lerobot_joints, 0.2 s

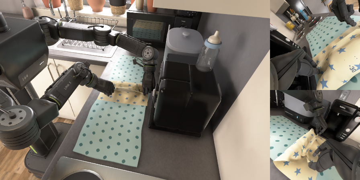R joints 86 29 -95 120 42 -69 103, 474 39 47, 0 35 -94, 100 8 3, 10, tips 13 23 104, 13 55 106, 5 37 62, -8 34 56, -18 33 50. L joints 85 17 -88 40 120 -69 -67, 653 83 29, 0 0 -100, -13 99 0, 0, tips 12 -33 106, 14 -43 105, 5 -38 52, -9 -36 47, -18 -35 43. Torso joints 703. Camera 709 -511 615, -13 71 -69, 98 21 3
{"right_j1.pos": 86.0, "right_j2.pos": 28.6, "right_j3.pos": -95.0, "right_j4.pos": 119.7, "right_j5.pos": 42.4, "right_j6.pos": -68.8, "right_j7.pos": 102.9, "right_grip.pos": 12, "right_thumb_x.pos": 12.6, "right_thumb_y.pos": 23.5, "right_thumb_z.pos": 104.5, "right_index_x.pos": 13.0, "right_index_y.pos": 55.3, "right_index_z.pos": 105.5, "right_middle_x.pos": 5.1, "right_middle_y.pos": 36.6, "right_middle_z.pos": 62.3, "right_ring_x.pos": -8.4, "right_ring_y.pos": 34.0, "right_ring_z.pos": 55.8, "right_little_x.pos": -17.5, "right_little_y.pos": 33.3, "right_little_z.pos": 49.9, "left_j1.pos": 84.7, "left_j2.pos": 16.7, "left_j3.pos": -87.8, "left_j4.pos": 40.3, "left_j5.pos": 119.5, "left_j6.pos": -68.9, "left_j7.pos": -66.5, "left_grip.pos": 0, "left_thumb_x.pos": 11.9, "left_thumb_y.pos": -33.0, "left_thumb_z.pos": 105.6, "left_index_x.pos": 13.9, "left_index_y.pos": -43.2, "left_index_z.pos": 105.4, "left_middle_x.pos": 5.3, "left_middle_y.pos": -37.5, "left_middle_z.pos": 52.4, "left_ring_x.pos": -8.5, "left_ring_y.pos": -35.7, "left_ring_z.pos": 47.0, "left_little_x.pos": -18.3, "left_little_y.pos": -34.7, "left_little_z.pos": 42.8, "t1.pos": 703.4}

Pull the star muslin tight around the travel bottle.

{"right_j1.pos": 86.0, "right_j2.pos": 28.6, "right_j3.pos": -95.0, "right_j4.pos": 119.7, "right_j5.pos": 42.4, "right_j6.pos": -68.9, "right_j7.pos": 102.9, "right_grip.pos": 13, "right_thumb_x.pos": 12.8, "right_thumb_y.pos": 23.2, "right_thumb_z.pos": 104.5, "right_index_x.pos": 12.9, "right_index_y.pos": 55.6, "right_index_z.pos": 105.6, "right_middle_x.pos": 5.0, "right_middle_y.pos": 36.4, "right_middle_z.pos": 61.5, "right_ring_x.pos": -8.5, "right_ring_y.pos": 34.1, "right_ring_z.pos": 56.0, "right_little_x.pos": -18.0, "right_little_y.pos": 33.3, "right_little_z.pos": 49.6, "left_j1.pos": 84.7, "left_j2.pos": 16.7, "left_j3.pos": -87.8, "left_j4.pos": 40.3, "left_j5.pos": 119.5, "left_j6.pos": -68.9, "left_j7.pos": -66.5, "left_grip.pos": 0, "left_thumb_x.pos": 14.8, "left_thumb_y.pos": -56.2, "left_thumb_z.pos": 95.7, "left_index_x.pos": 17.8, "left_index_y.pos": -25.0, "left_index_z.pos": 96.6, "left_middle_x.pos": 5.3, "left_middle_y.pos": -37.5, "left_middle_z.pos": 52.3, "left_ring_x.pos": -9.0, "left_ring_y.pos": -35.1, "left_ring_z.pos": 47.5, "left_little_x.pos": -17.7, "left_little_y.pos": -33.9, "left_little_z.pos": 43.5, "t1.pos": 703.4}
